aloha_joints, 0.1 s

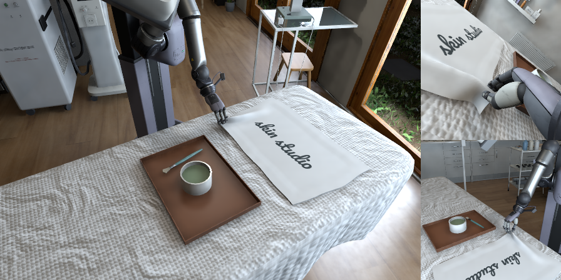R joints 147 -8 -12 127 0 20 42, 490 -222 34, 20 16 -97, 79 -61 6, 1, tips 14 38 101, 16 51 105, 3 52 105, -10 50 101. Torso joints 579. Camera 905 -1013 727, -38 64 -67, 86 51 0
[2.568, -0.146, -0.215, 2.225, -0.004, 0.345, 0.728, 0.01, 0.014, 0.038, 0.101, 0.016, 0.051, 0.105, 0.003, 0.052, 0.105, -0.010, 0.050, 0.101, 0.579]

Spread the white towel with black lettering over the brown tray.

[2.695, -0.117, -0.275, 2.233, -0.072, 0.259, 0.675, 0.00, 0.018, 0.066, 0.083, 0.017, 0.030, 0.095, 0.003, 0.041, 0.100, -0.010, 0.047, 0.100, 0.580]
